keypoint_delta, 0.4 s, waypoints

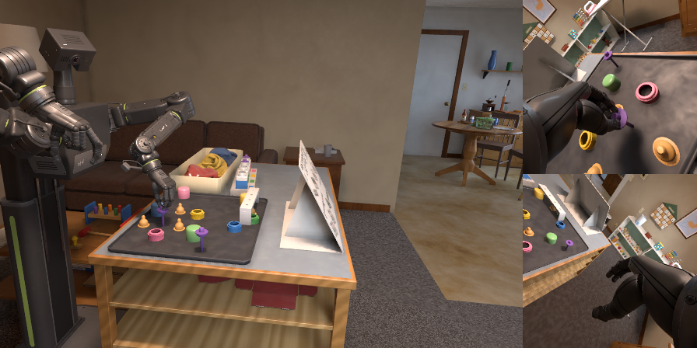R -376 188 728, 0 100 0, 98 0 18, 56, tips 13 5 105, 20 74 105, 5 74 105, -9 34 55, -18 33 50. L -309 438 1122, 0 100 0, -88 0 48, 8, tips 13 -28 105, 20 -50 106, 5 -48 106, -8 -34 55, -18 -33 49. Base. Camera 521, 1 27 96, 100 -4 0

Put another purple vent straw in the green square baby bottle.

R500500500496500500505500501t500500500i500500500r500500500l500500500 L505474509506499496492499504t502488496i499506497m500505498r500500497l500500497 B500500500
